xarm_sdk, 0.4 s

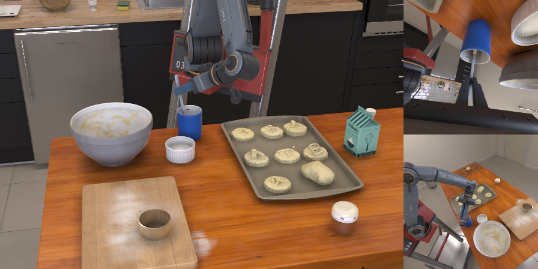R 413 139 153, -10 -86 -50, 99 -11 -1, 10. Camera 1646 1044 798, -74 -49 -46, -56 83 0
arm.set_servo_cartesian([413.2, 138.8, 153.3, -178.6, 59.9, 85.0])
arm.set_gripper_position(66)

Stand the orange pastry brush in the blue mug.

arm.set_servo_cartesian([413.2, 138.8, 153.1, -178.7, 59.8, 85.0])
arm.set_gripper_position(279)
